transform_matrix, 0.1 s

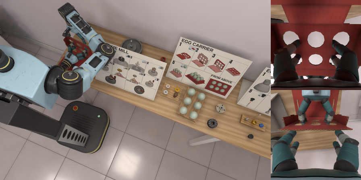R 462 -1 189, 0 0 -100, 17 98 0, 99, tips 19 -58 131, 19 57 132, -19 58 131, -19 -58 131. L 442 2 92, 98 -19 -9, 20 98 0, 73, tips 19 44 131, 19 -45 132, -19 -46 131, -19 45 131. Base. Camera -103 -567 1235, 31 10 -95, 32 -95 0
right matrix: -0.985 0.174 -0.005 0.462 0.174 0.985 -0.001 -0.001 0.005 -0.001 -1.000 0.189; gripper: 0.099; thumb: 0.019 -0.058 0.131; index: 0.019 0.057 0.132; middle: -0.019 0.058 0.131; ring: -0.019 -0.058 0.131
left matrix: -0.090 0.195 0.977 0.442 0.017 0.981 -0.195 0.002 -0.996 -0.001 -0.092 0.092; gripper: 0.073; thumb: 0.019 0.044 0.131; index: 0.019 -0.045 0.132; middle: -0.019 -0.046 0.131; ring: -0.019 0.045 0.131
base: 0.000 0.000 0.000

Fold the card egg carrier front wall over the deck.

right matrix: -0.985 0.172 -0.010 0.452 0.172 0.985 -0.001 0.000 0.010 -0.003 -1.000 0.189; gripper: 0.100; index: 0.019 0.058 0.131
left matrix: -0.089 0.194 0.977 0.443 0.022 0.981 -0.192 0.002 -0.996 0.004 -0.091 0.091; gripper: 0.058; thumb: 0.017 0.020 0.129; index: 0.029 -0.007 0.125; middle: -0.009 -0.006 0.124; ring: -0.009 0.006 0.125
base: 0.000 0.000 0.001
